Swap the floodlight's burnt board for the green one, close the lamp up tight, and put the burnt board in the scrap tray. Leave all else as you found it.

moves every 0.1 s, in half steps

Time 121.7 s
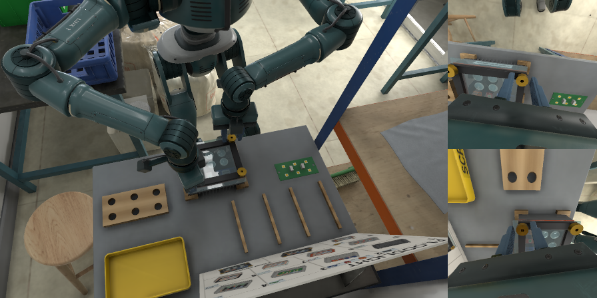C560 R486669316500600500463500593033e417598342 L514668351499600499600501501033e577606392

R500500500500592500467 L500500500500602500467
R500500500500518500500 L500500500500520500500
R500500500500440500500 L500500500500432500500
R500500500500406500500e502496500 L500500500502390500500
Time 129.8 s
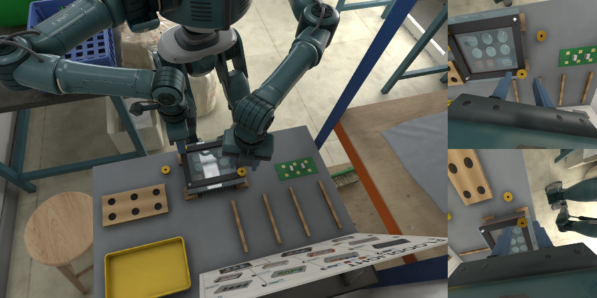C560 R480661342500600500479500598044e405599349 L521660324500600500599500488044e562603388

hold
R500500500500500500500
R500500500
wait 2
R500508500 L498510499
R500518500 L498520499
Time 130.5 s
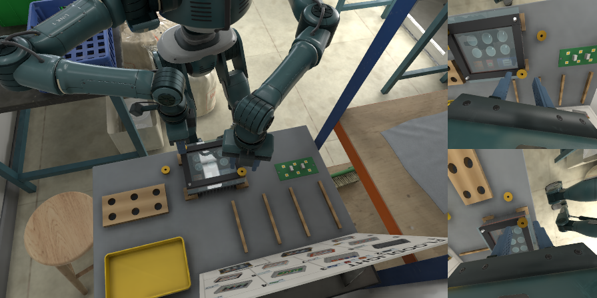C560 R480662342500600500479500598044e405599349 L521661324500600499599500488044e562604388

R500530500 L498530499
R500536500500500500496 L500538498500500500496
R500528500 L500530500
R500518500 L500518500
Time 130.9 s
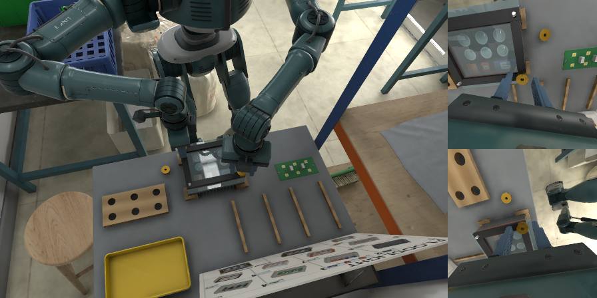C560 R480668342500600500479500598040e406601348 L520668324500600500599500488040e561607388

L500508500
R500502500
hold
R500500500500500500460 L500500500500500500460
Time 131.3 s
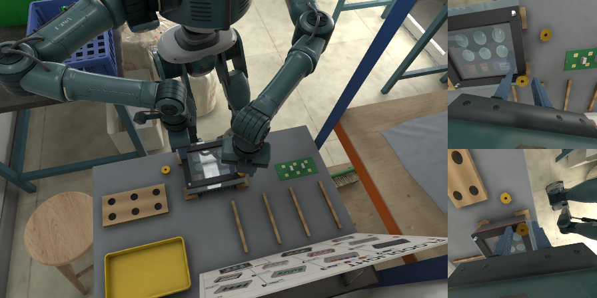C560 R480669342500600500479500598040e406602348 L520669324500600500599500488040e561608388

hold
hold
hold
hold
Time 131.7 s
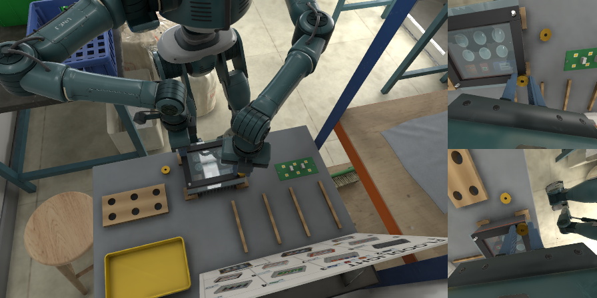C560 R480669342500600500479500598024e406602348 L520669324500600500599500488022e561608388

hold
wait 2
R500500500500456500500e500494500 L500500500500450500500
R500500500500410500500 L500500500502400500500
R500500500500394500500 L500500500502384500500
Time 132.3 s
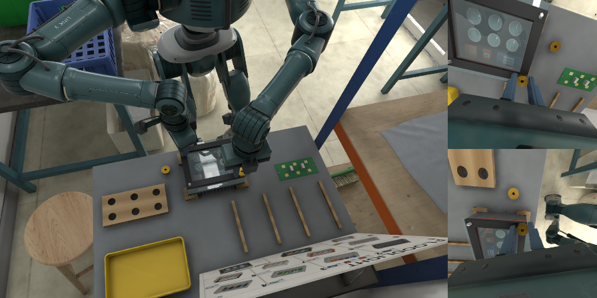C560 R480669342500600500440500580024e406601348 L520669324500600500594500535022e560607388

R500500500500394500500 L500500500500384500500
R500500500500394498500e500492500 L500500500500382500500e502498500
R500500500500392498500 L500500500500380500500
R500500500500392498500 L500500500500382500500
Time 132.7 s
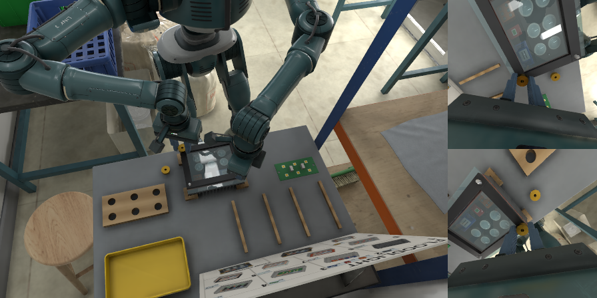C560 R480669342500600500401500512024e406600348 L520669324500600500532500595022e560607388

R500500500500392498500 L500500500500382500500
R500500500500392498500e496498501 L500500500500380500500
R500500500500394498500 L500500500500380502500e500508498
R498500500500394498500e499494502 L500500502500382502500
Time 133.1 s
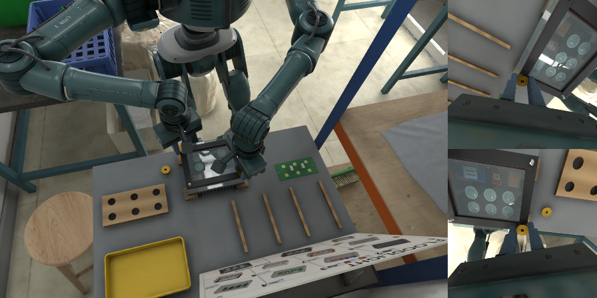C560 R480669342500600500423500436024e406600348 L520669324500600499445500584022e560607388

R498500500500394498500 L500500502502384501500
R500500500500392498500 L500500500502384500500
R500500500500390500500 L500500500502388500500
R500500500500384500500e502496500 L500500500500390500500
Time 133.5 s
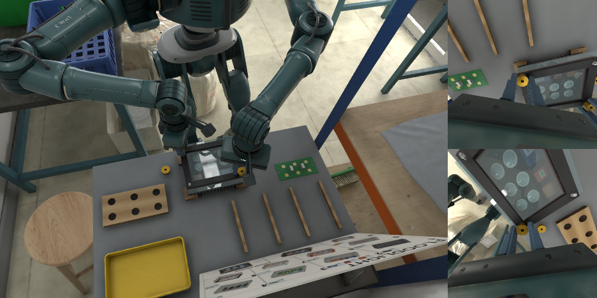C560 R480669342500600500496500400024e406600348 L520668324500600500401500512022e560608388

R500500500500382500500 L500500500500392500500
R500500500500382498500 L500500500500392500500
R500500498500382498500e500494502 L500500500500392502500
R500500498500384500500 L500500500500394502500
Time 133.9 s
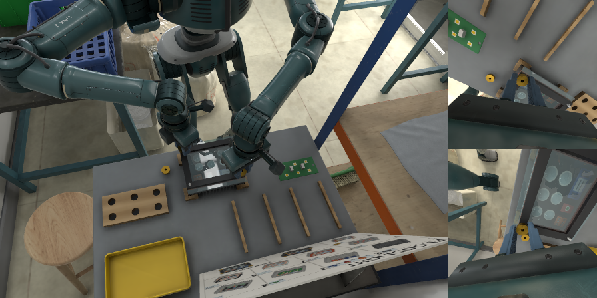C560 R480669342500600501575500434024e406599348 L520668324500600499423499436022e561609388

R500500498498382500500 L500500500500394500500
R500500498498382499500 L498500500502394500500
R500500498498382499500e500494500 L498500500502394501500
R500500498500380498500 L498500500500392502500
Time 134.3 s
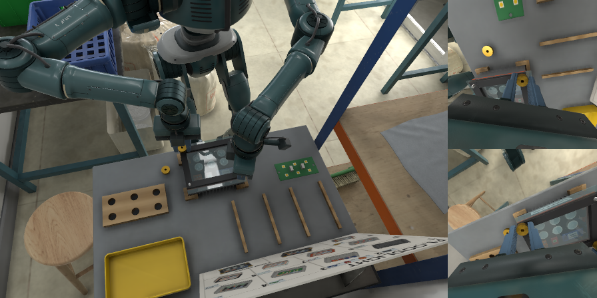C560 R480669342500600500598500518024e406599348 L520668324500600500493500400022e561609388

R501500498500380498500 L500500500500392500500
R502500500500382498500 L500500500502392500500
R502500500500400498515e498494500 L500500500500410500514
R502500500500480498509 L498500500500482500511
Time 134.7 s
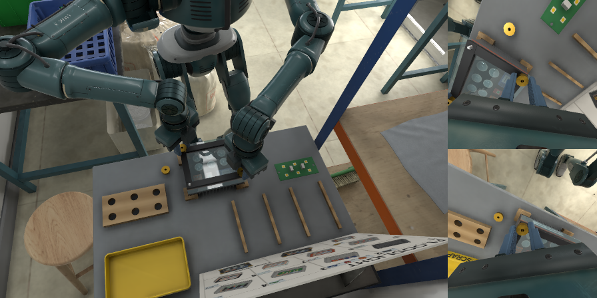C560 R480669342500600500560500580029e407598348 L520668324500600499557499418029e561608388

R502500500500570498500 L500500500500564500500
R498502500502610500500 L500500500500600500500
R498500500502618500500 L500500500500606500500
R500500500500618500500e498496500 L500500500500608500500
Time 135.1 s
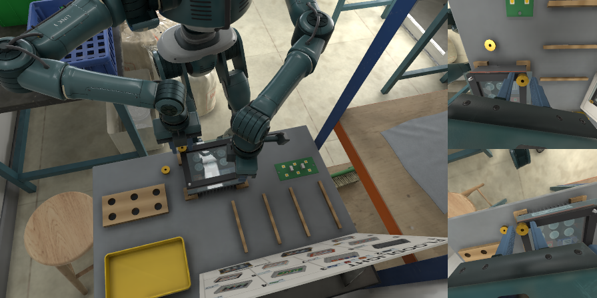C560 R480669342500600500597500523033e406599348 L520668324500600500499500400033e561608388

R500500500500620500500 L500500500500608500500
R500500500500618500500 L500500500500606500500
R500500500502616501500 L500500500500606500500
R500500500502618500500e502500501 L500500500498606500500
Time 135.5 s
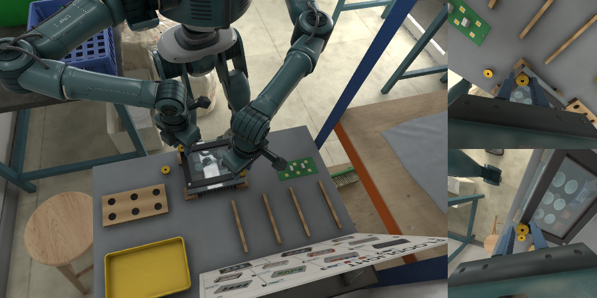C560 R480669342500600500579500439033e406599348 L520668324500600500426500433033e560608388

R500500500500620500500 L500500500498606500500
R500498500500618500500 L500498500500608500500
R500498500500618500500 L500496498500608500500
R500502500500616502500e503498497 L500502500500608500500
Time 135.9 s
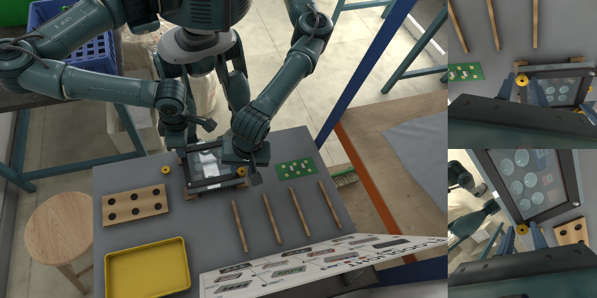C560 R480669342500600500490500401033e406600348 L520668324500600500402500518033e560609388

R500502500500614502500 L500502500498612500500
R500500500500610500500 L500500500498614500500
R500500500500608500500 L500500500500616500500
R500500500500606500500e500500500 L500500500500618500500
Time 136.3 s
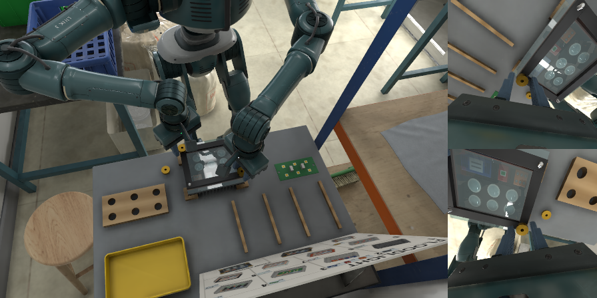C560 R480669342500600500419500441033e406600348 L520668324499600500450500587033e560608388

R500500500500604500500 L500500500498618500500
R500500502500606500500 L502500500498618500500
R500500502500608500500 L502500500500618498500
R500500500500608500500e502498500 L500500500500618498500
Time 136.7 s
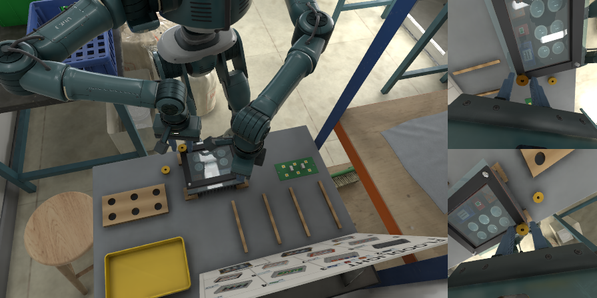C560 R480669342500600500402500517033e406601348 L520668324500600500537500593033e561608388

R500500498502606500500 L498500500500618500500
R500500500502606500500 L500500500500620500500
R500500500500606500500 L500500500500618500500
R500500500500606500500e500500500 L500500500500616500500
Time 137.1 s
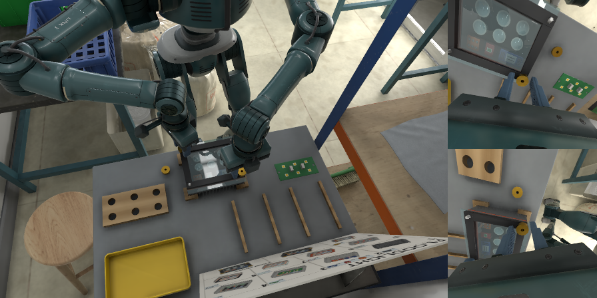C560 R480669342500600500444500583033e406601348 L520668324500600500596500529033e560607388

R500500500500592502467 L500500500500600500467
R500500500500518500500 L500500500500520500500
R500500500500436500500 L500502500500430500500
R500500500500400500500e500494500 L500500500500390500500e500500498
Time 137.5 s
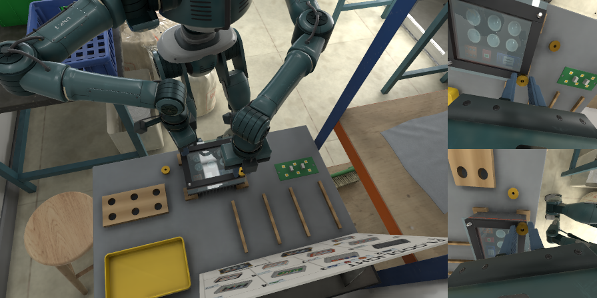C560 R480669342500600500440500580023e406601348 L520668324500600500594500535024e560607388

R500500500500392500500 L500500500500380500500
R500500500500392500500 L500500500500382500500
R500500500500394500500 L500500500500382502500
R500500500500392498500e498496500 L500500500500380502500
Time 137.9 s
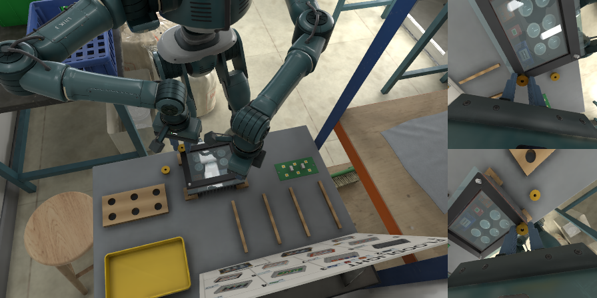C560 R480669342500600500401500512023e406601348 L520668324500600500531500595024e561607388

R500500500500394498500 L500500500500382500500e498506499
R500500500498394499500e500494500 L500500500500382500500e500510500
R500500498498394500500 L500500500502382500500
R502500500498392500500 L500500500502382500500
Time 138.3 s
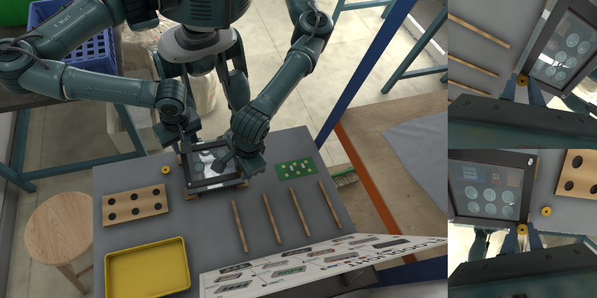C560 R480669342500600500423500437022e406600348 L520668324500600500445500584024e560608388

R502500500500392498500 L500500500500382502500
R502500500500390498500e500494500 L500500500500384502500e504502499
R502500500500388498500 L500500500500386502500
R502500500500386498500 L500500500500390500500
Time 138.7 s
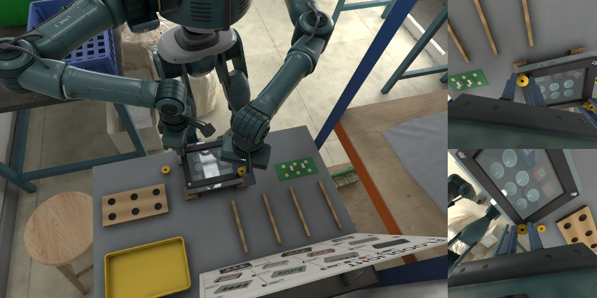C560 R480669342500600500496500400022e406599348 L520668324500600499401500512024e561608388

R502500500500382498500 L500500500502390501500
R502500500500382498500e498492500 L500500500500394502500
R502500500500382498500 L500500500500394500500
R502500501500382498500 L500500500500394500500
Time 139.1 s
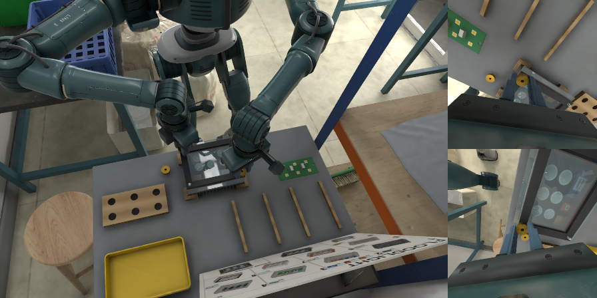C560 R480669342500600500575500434022e406599348 L520668324500600500423500436024e560608388

R502500501500380498500 L500500500500392500500
R500500502500382498500 L500500500500394500500
R500500502500380498500e502494501 L500500500500392502500
R500500502500382498500 L500500500500392502500
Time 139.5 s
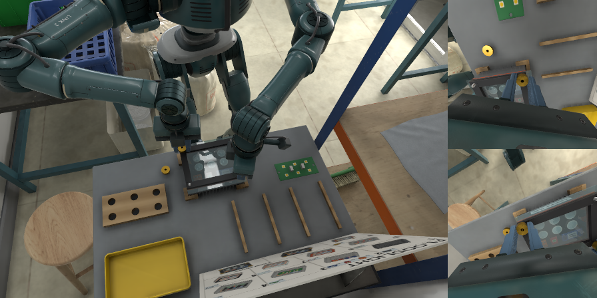C560 R480669342500600500600500507022e406598348 L520668324500600499483499401024e561608388

R500500502500384498500 L500500500502394500500
R500500502500384500500 L500500500502394500500
R500500502500398500515e500494498 L500500500500408500515
R500500502500482500511 L500500500500484502510e500500500
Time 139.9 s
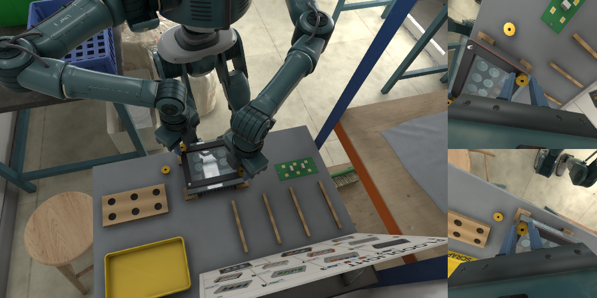C560 R480669342500600500560500580028e406598348 L520668324500600499557500418034e561608388

R500500500500560500500e498496500 L500502500500556502500
R498500500500560500500 L500504500500554500500
R500498500500526500500 L500498500500522498500
hold
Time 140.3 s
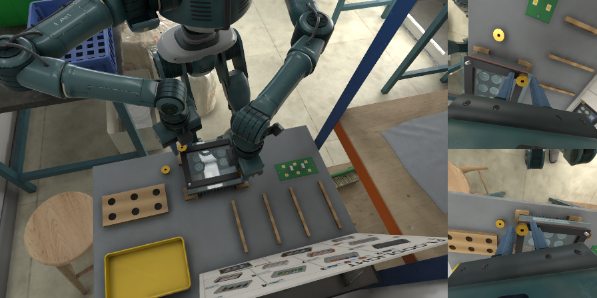C560 R480669342500600500583500556033e406598348 L520668324500600500531500405034e560608388

hold
hold
hold
R500500500500548500500 L500500500500546500500
R500500498500598500500 L500500500500590500500
